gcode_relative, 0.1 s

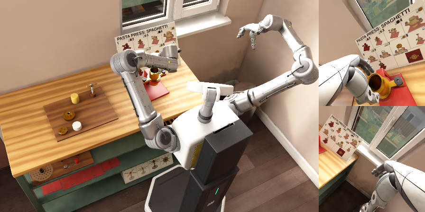R 384 -544 347, 0 0 -100, 100 0 0, 104, tips 9 -10 133, 25 112 135, 7 113 135, -11 113 131. L 554 -30 212, 0 0 -100, -95 -31 0, 60, tips 12 -13 134, 25 -89 136, 7 -89 135, -11 -43 71. Base. Camera -575 711 1554, 51 -36 -78, -51 -86 6

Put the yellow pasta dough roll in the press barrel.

T2 G91 G1 X0.1 Y0.0 Z3.0 A0.0 B0.0 C0.0 S67.5
